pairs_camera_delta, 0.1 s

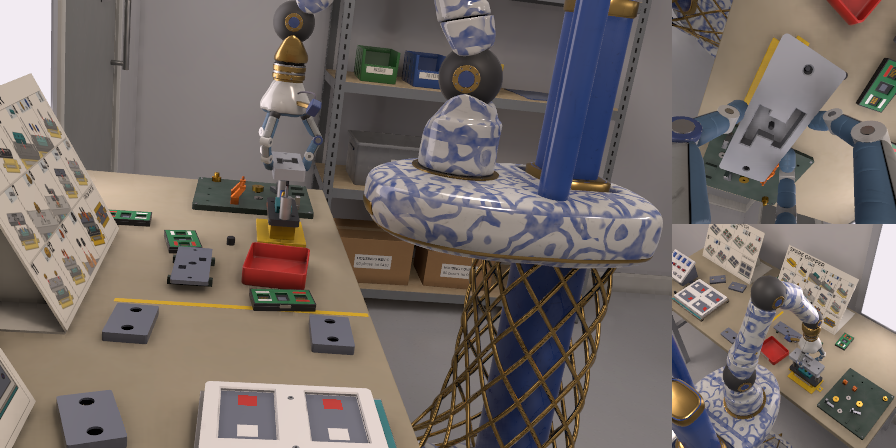R -104 -117 1378, -12 95 28, -99 -8 -14, 58, tips 0 -47 147, 25 19 145, -25 19 145. Base. Camera 426, 12 -95 -29

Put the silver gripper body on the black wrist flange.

position x=-2 y=+12 z=+4 rotation rx=+0.0 ry=+0.0 rz=-0.1 grip=-15 thumb thumb_x=+0 thumb_y=+21 thumb_z=-4 index index_x=-2 index_y=-14 index_z=-2 middle middle_x=+3 middle_y=-15 middle_z=-3
